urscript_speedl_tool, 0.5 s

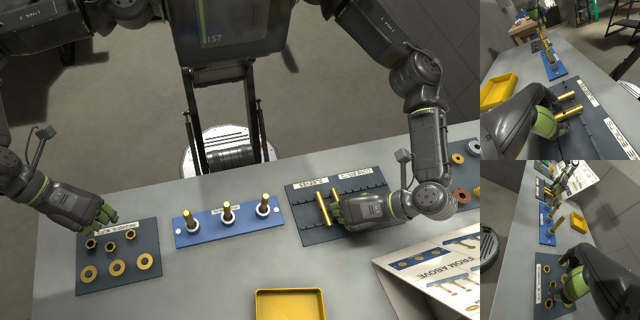R -303 663 213, 0 100 0, 96 0 -29, 34, tips 15 13 124, 15 80 126, 6 43 74, -10 40 66, -21 39 60. L 267 747 268, -7 94 33, 98 0 22, 19, tips 15 -23 125, 15 -70 125, 7 -44 74, -10 -40 66, -21 -39 59. Base. Camera 786, 1 88 47, 100 -1 0

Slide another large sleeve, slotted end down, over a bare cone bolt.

speedl(in_tool([0.000, 0.000, 0.000, 0.00, 0.00, 0.00]), a=5) # right
rq_move(166) # right
set_thumb([0.000, 0.000, 0.000]) # right
set_index([0.000, 0.000, 0.000]) # right
set_middle([0.000, 0.000, 0.000]) # right
set_ring([0.000, 0.000, 0.000]) # right
set_little([0.000, 0.000, 0.000]) # right
speedl(in_tool([-0.002, 0.000, 0.007, 0.00, 0.00, 0.00]), a=5) # left
rq_move(225) # left
set_thumb([0.000, -0.012, 0.000]) # left
set_index([0.000, 0.009, 0.000]) # left
set_middle([0.000, 0.000, 0.000]) # left
set_ring([0.000, 0.000, 0.000]) # left
set_little([0.000, 0.000, 0.000]) # left
set_base([0.000, 0.000, 0.000])
